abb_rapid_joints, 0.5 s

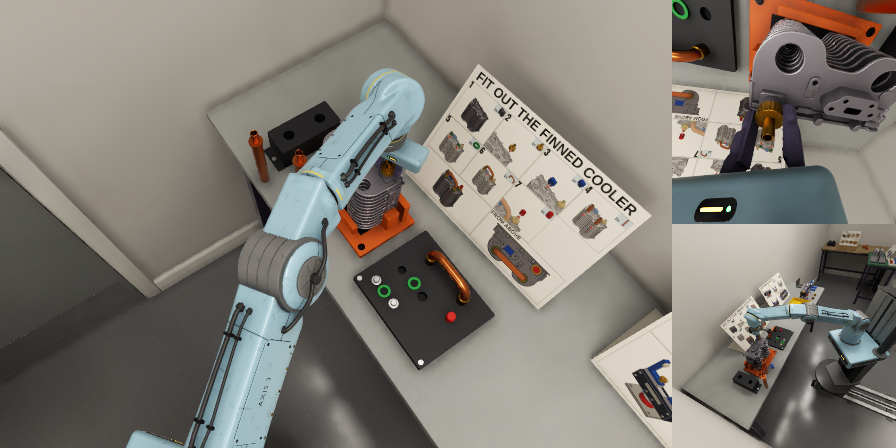R joints -3 65 -29 37 -4 99 -31, 762 -66 208, 0 0 -100, 23 97 0, 28. Torso joints 577. Base. Camera 233 -139 1081, 40 12 -91, 30 -95 0
MoveAbsJ [-2.7,65.0,-29.4,36.7,-3.8,98.9,-31.3], vmax, fine, tool0;
g_MoveTo 28.4;
Set_torso [576.6];
Set_base [0.0,0.0,0.0];

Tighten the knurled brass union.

MoveAbsJ [-2.3,69.2,-39.2,29.6,3.6,104.5,25.2], vmax, fine, tool0;
g_MoveTo 0.0;
